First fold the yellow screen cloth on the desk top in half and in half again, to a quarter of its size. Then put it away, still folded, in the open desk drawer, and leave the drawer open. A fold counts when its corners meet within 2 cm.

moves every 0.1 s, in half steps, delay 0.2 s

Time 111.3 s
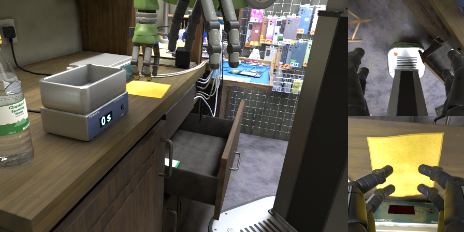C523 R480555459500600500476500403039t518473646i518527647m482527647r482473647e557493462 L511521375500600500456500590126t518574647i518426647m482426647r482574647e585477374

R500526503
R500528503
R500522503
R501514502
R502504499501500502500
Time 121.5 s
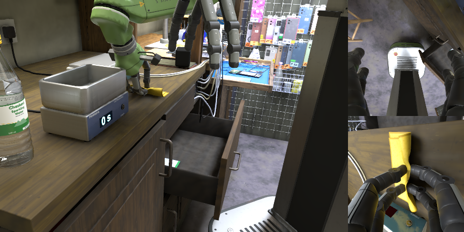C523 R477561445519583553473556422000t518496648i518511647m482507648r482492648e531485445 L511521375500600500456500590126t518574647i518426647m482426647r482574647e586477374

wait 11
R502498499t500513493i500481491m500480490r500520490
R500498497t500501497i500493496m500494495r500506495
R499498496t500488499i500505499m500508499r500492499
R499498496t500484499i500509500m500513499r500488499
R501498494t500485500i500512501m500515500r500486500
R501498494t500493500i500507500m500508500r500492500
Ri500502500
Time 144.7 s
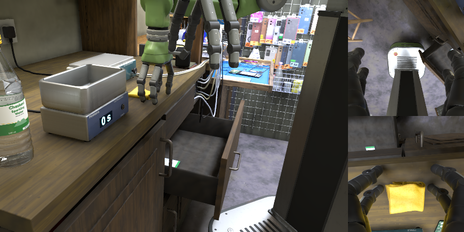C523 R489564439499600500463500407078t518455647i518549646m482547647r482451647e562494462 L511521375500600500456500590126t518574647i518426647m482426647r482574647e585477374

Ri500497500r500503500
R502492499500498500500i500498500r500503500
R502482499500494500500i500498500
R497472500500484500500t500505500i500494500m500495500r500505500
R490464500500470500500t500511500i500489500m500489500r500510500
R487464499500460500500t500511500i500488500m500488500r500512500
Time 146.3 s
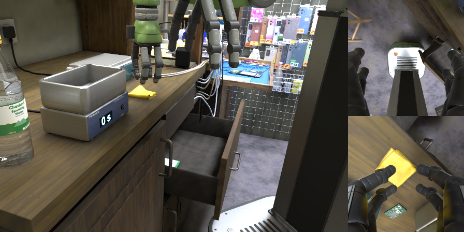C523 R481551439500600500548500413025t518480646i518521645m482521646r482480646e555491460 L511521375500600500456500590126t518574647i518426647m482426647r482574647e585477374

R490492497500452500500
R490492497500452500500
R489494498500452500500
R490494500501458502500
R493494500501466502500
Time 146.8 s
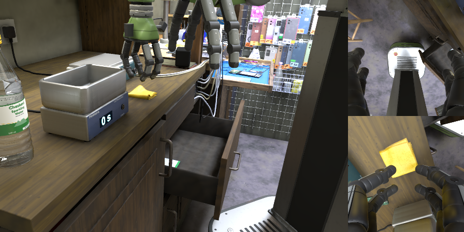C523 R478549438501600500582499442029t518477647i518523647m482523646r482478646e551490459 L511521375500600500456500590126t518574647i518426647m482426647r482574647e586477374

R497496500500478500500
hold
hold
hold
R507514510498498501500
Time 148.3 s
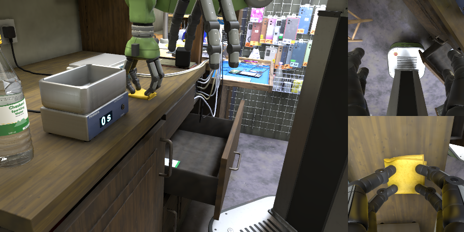C523 R479562443500600499594500465029t518477647i518523647m482523646r482477646e554492460 L511521375500600500456500590126t518574647i518426647m482426647r482574647e585477374

hold
R502502499
hold
R503502500
hold
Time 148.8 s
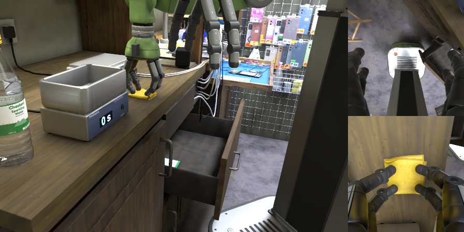C523 R479562443500600500594500465029t518477647i518523647m482523646r482477646e554492460 L511521375500600500456500590126t518574647i518426647m482426647r482574647e585477374

R503502500
Rt500503500i500497500m500498500r500502500
Rt500505500i500494500m500496500r500504500
R501502502m500496500
R501504502t500505500i500494500m500496500r500504500
Rt500505500i500494500m500496500r500504500
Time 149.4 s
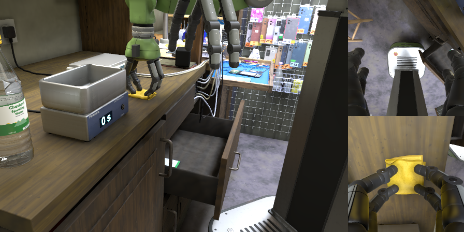C523 R479563443500600500594500465021t518481647i518519647m482520646r482480646e554492460 L511521375500600500456500590126t518574647i518426647m482426647r482574647e585477374

Rt500505500m500496500r500504500
Rt500505500i500495500m500496500r500504500
R502502499t500505500i500495500m500496500r500504500
Rt500505500i500495500m500496500r500504500
Rt500505500i500495500m500496500r500505500
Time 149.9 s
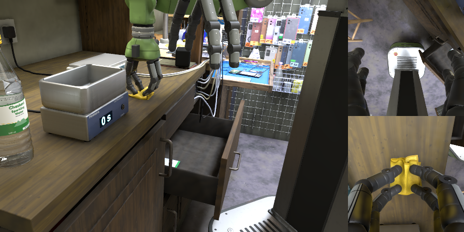C523 R479563443500600500594500465008t518488647i518512647m482515646r482485646e553492460 L511521375500600500456500590126t518574647i518426647m482426647r482574647e585477374

Rt500506500i500494500m500496500r500505500
Rt500506499i500494499m500496500r500505500
R503502500t500501499i500498499m500495500r500505500
Rm500495500r500505500
Rt500501499m500495500r500506500
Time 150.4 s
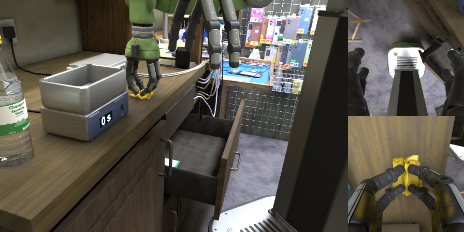C523 R479562443500600500594500465004t518491648i518511648m482510647r482491647e553492460 L511521375500600500456500590126t518574647i518426647m482426647r482574647e585477374

Rm500493499r500507499
Rm500495499r500503499
R503502500t500507497i500491496m500489495r500511495
Rt500512495i500483493m500482491r500519491
Rt500515492i500478489m500477487r500524487
Rt500515493
Rm500478488
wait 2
R503488500
R503474500
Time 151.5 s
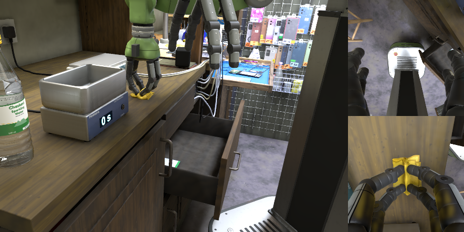C523 R479562443500600499594500465001t518492647i518509646m482508647r482492648e554492460 L511521375500600500456500590126t518574647i518426647m482426647r482574647e585477374

R503462500
R501456502
R502456499
R502462499
R500476500
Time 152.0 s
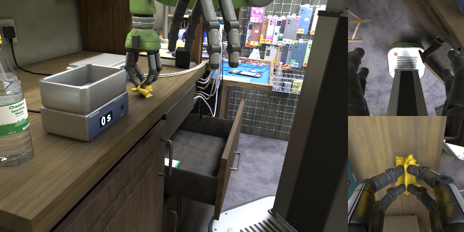C523 R479554444499600500594500465001t518492647i518509646m482508647r482492648e554491460 L511521375500600500456500590126t518574647i518426647m482426647r482574647e585477374

hold
hold
hold
R525498497502500499500
R548498494502500496500
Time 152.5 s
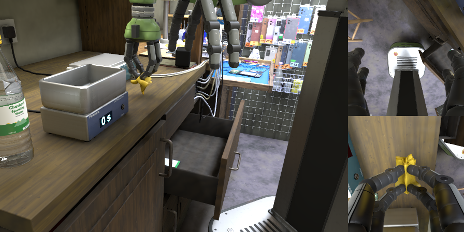C523 R479550444500600500594500465001t518492647i518509647m482508647r482492648e554490460 L511521375500600500456500590126t518574647i518426647m482426647r482574647e585477374

R574498493503500490500
R591500492504498485500
R599508497506498481500
R600520501506498478500
R587544510503498488500
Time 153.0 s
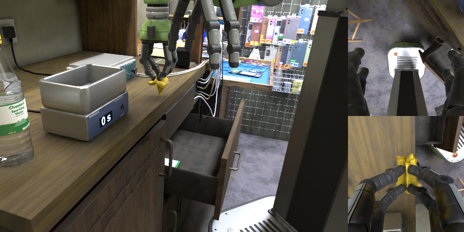C523 R496550442508600502594494465001t518492647i518509647m482508647r482492648e566490463 L511521375500600500456500590126t518574647i518426647m482426647r482574647e585477374

R574566520497498500500
R564580533492498503500
R557582540490500500500
R553582545489500495500
R550578550490500493500
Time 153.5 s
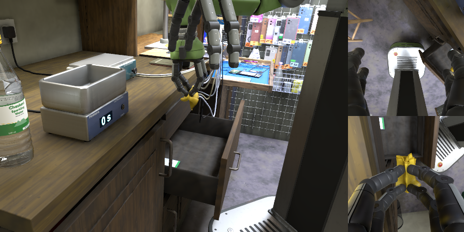C523 R516566447514599501594487467001t518492647i518509647m482508647r482493648e582491467 L511521375500600500456500590126t518574647i518426647m482426647r482574647e585477374

R545568561492500493500
R543558575496500495500
R537544587500500503500
R534534594503500510500
R534524587506498518500
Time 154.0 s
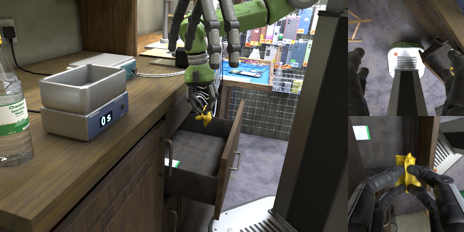C523 R529584464520598494593479468001t518492647i518509647m482508647r482493647e586491459 L511521375500600500456500590126t518574647i518426647m482426647r482574647e585477374

R532518574511498525500
R522512551512500523500
R514508529510500517500
R506502515
hold
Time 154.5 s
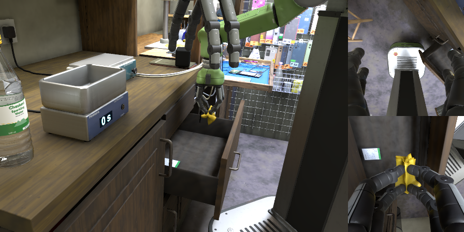C523 R535590482502600498595497468001t518492647i518509647m482508647r482493648e589489446 L511521375500600500456500590126t518574647i518426647m482426647r482574647e585477374

R500498503503500500500
hold
hold
hold
hold
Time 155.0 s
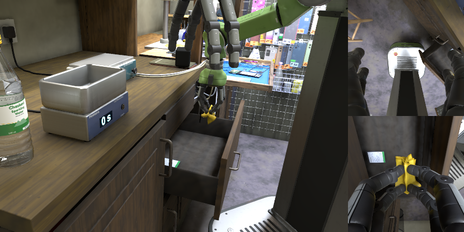C523 R535590483500600500595500468001t518492647i518509647m482508647r482493648e590489445 L511521375500600500456500590126t518574647i518426647m482426647r482574647e585477374

R500506500 L503504500
R500516500e499516498 L503516500e500516500
R502526499e502530496 L500528500e500530500
R503536500e502540496 L500538500e500540500
R501546502e497542500 L502544499e500544500
R500552500e494544502 L503552500e503548500
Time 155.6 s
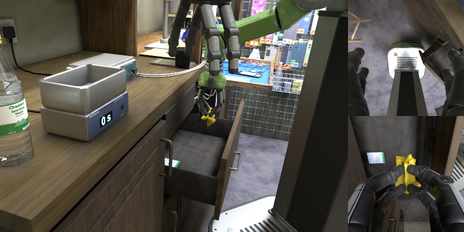C523 R535595483500600500595500468001t518492647i518509647m482508647r482493648e590494445 L511525375500600500456500590126t518574647i518426647m482426647r482574647e585482374

R502548499e498542501 L503548500e500544500
R502540499e502542499 L500540500e500542500
R500542500e499544498 L502542499e500544500
R500544500e499544498 L502544499e500544500
R500540500e500542497 L501540502e500542500
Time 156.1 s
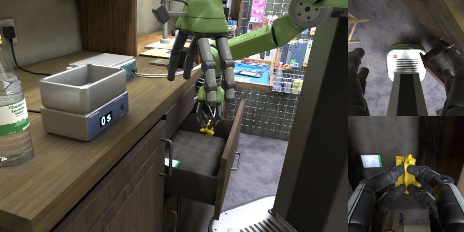C523 R535608483500600500595500468001t518492647i518509647m482508647r482493648e589506446 L511538375500600500456500590126t518574647i518426647m482426647r482574647e586495374

R503540500e500542497 L501540502e500542500
R503542500e500542497 L503540500e500542500
R502542499e500542500 L502542499e500544500
R500540500e500542500 L500540500e500542500
R500542500e499542498 L500542500e500542500
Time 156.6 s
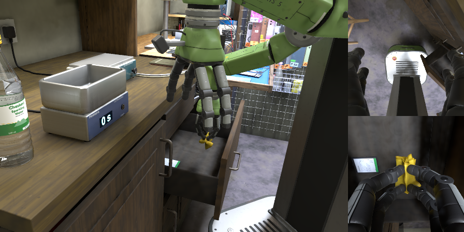C523 R535619483500600500595500468001t518492647i518509647m482508647r482493648e589518446 L511550375500600500456500590126t518574647i518426647m482426647r482574647e586506374

R500542500e500542497 L503540500e500542500
R502542499e500542497 L503540500e500542500
R503540500e500542497 L502540499e500542500
R501540502e500542497 L502542499e500542500
R500536500e503540498 L500536500e500540500
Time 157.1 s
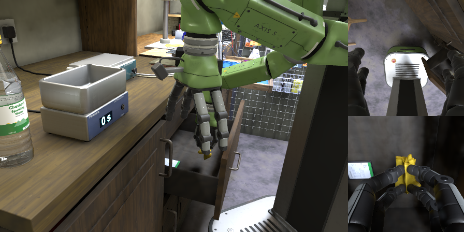C523 R535631483500600500595500468001t518492647i518509647m482508647r482493648e589529446 L511561375500600500456500590126t518574647i518426647m482426647r482574647e586517374

R500526500e505536496 L501526502e498534501
R502514499e505522496 L501514502e498520501
hold
hold
hold
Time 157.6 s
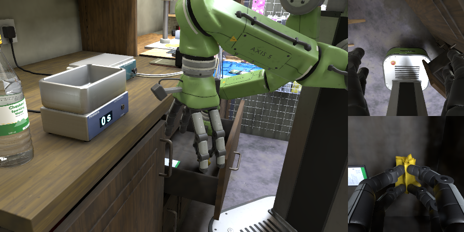C523 R535638483500600500595500468001t518492647i518509647m482508647r482493648e590536445 L511568375500600500456500590126t518574647i518426647m482426647r482574647e585524374

R496510501
R492518499
R488518497498500501500
R486516495
R484514495
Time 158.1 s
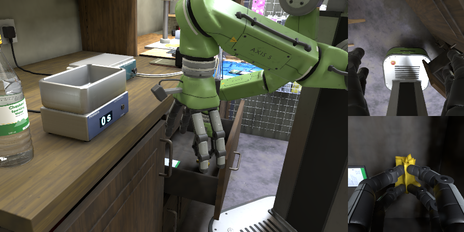C523 R534640483500600500595500468001t518492647i518509647m482508647r482493648e588537447 L511568375500600500456500590126t518574647i518426647m482426647r482574647e585524374

R482514496
R482512496
R485512496
hold
R499502498
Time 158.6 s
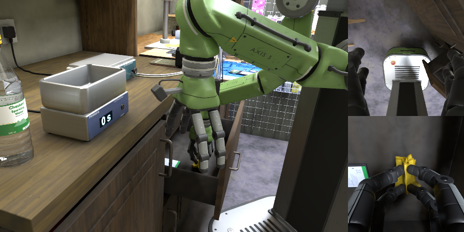C523 R529644482500600500595500468001t518492647i518509646m482508647r482493648e585539452 L511568375500600500456500590126t518574647i518426647m482426647r482574647e585524374

hold
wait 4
R498500501
hold
hold
hold
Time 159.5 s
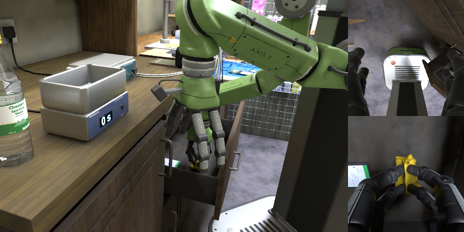C523 R528645482500600500595500468001t518492647i518509646m482508647r482493648e585539452 L511568375500600500456500590126t518574647i518426647m482426647r482574647e585524374

R502502499
R500504497
R501506494
R500508493
R498508494
R498508494
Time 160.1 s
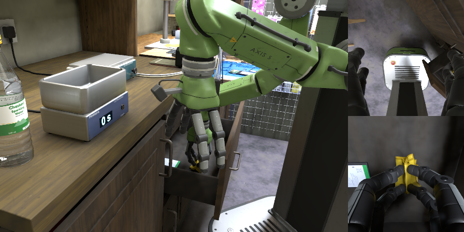C523 R528646481500600500595500468001t518492647i518509646m482508647r482493648e585539453 L511568375500600500456500590126t518574647i518426647m482426647r482574647e585524374

R500508493
R500508493
R499508496
R499508498
R500508500
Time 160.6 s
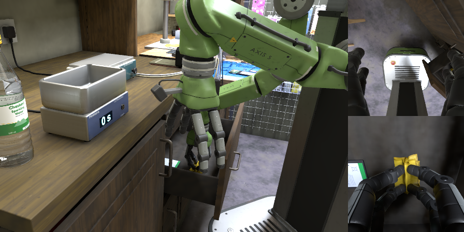C523 R528648479500600500595500468001t518492647i518509646m482508647r482493648e584540454 L511568375500600500456500590126t518574647i518426647m482426647r482574647e585524374

R502510499
R502510499
R500498500
R503498500
hold
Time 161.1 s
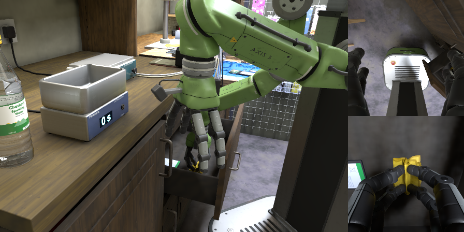C523 R527650479500600500595500468001t518492647i518509646m482509647r482493647e583540454 L511568375500600500456500590126t518574647i518426647m482426647r482574647e585524374

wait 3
Ri500480490
Rt500508495i500487493m500485492r500515492
Rt500495498i500502498m500502497r500498497
Rt500485500i500514500m500514499r500484499
Rt500483501i500517501m500517500r500482500
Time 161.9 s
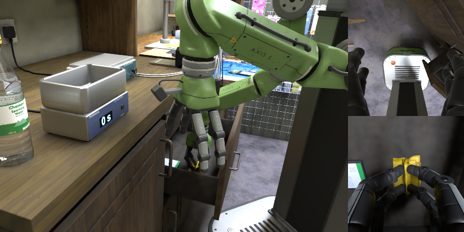C523 R528650479500600500595500468002t518491646i518509646m482509647r482493647e583540454 L511568375500600500456500590126t518574647i518426647m482426647r482574647e585524374

Rm500515501r500484501
Rt500495500m500507500r500493500
Ri500502500m500502500r500498500
Rt500501500
hold
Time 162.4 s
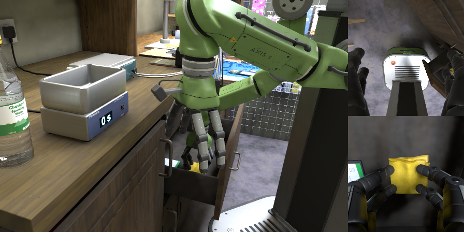C523 R528650479500600500595500468034t518475647i518525646m482525646r482475646e583540454 L511568375500600500456500590126t518574647i518426647m482426647r482574647e585524374

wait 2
R502490499500496500500
R503480500501488502500
R510474503501472502500
R514472505502454503500t500497500i500503500m500503500r500497500
R520472507502434503500t500491500i500509500m500508500r500492500
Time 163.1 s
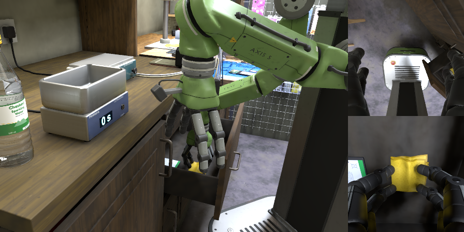C523 R528646479499600500598501478034t518475647i518525646m482525646r482475646e586539453 L511568375500600500456500590126t518574647i518426647m482426647r482574647e585524374

R526474508502418503500t500486500i500514500m500514500r500486500
R527480510504410502500t500484500i500517500m500517500r500483500
R528484511504408502500t500483500i500518500m500518500r500482500
R528486511504412502500t500487500i500514500m500514500r500486500
R527488510503418500500
